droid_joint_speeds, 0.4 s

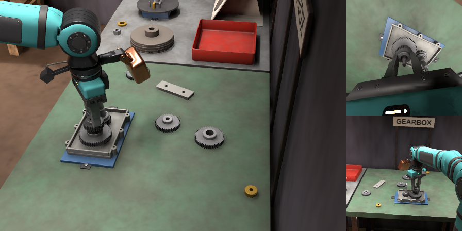R joints 19 -5 109 0 76 -19, 569 -176 925, 0 0 -100, 0 100 0, 32. Camera 379 -986 1563, 35 70 -62, 89 -46 -1

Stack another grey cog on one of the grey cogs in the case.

[0.00, 0.00, 0.02, 0.00, -0.03, 0.00, 1.00]
